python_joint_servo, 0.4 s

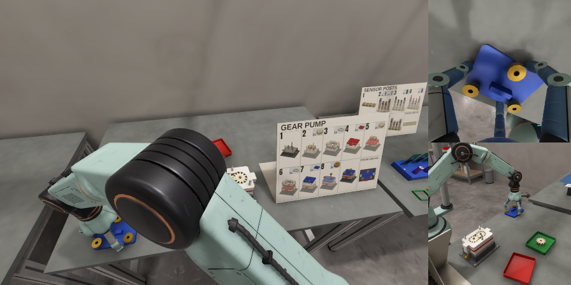R joints -51 38 83 -10 52 152, 337 452 15, 0 0 -100, -9 -100 0, 103, tips 0 -59 147, 51 30 147, -52 31 146. Torso joints 187. Base. Camera 56 188 619, 69 -19 -70, -27 -96 0
arm.servo_j([-0.899, 0.669, 1.449, -0.181, 0.915, 2.660])
arm.gripper.move(0.103)
arm.move_thumb(0.000, -0.059, 0.147)
arm.move_index(0.051, 0.030, 0.147)
arm.move_middle(-0.052, 0.031, 0.146)
torso.move(0.187)
base.move(0.000, 0.000, 0.000)

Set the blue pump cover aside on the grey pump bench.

arm.servo_j([-0.898, 0.667, 1.449, -0.180, 0.917, 2.659])
arm.gripper.move(0.110)
arm.move_thumb(0.000, -0.064, 0.147)
arm.move_index(0.055, 0.032, 0.147)
arm.move_middle(-0.056, 0.033, 0.146)
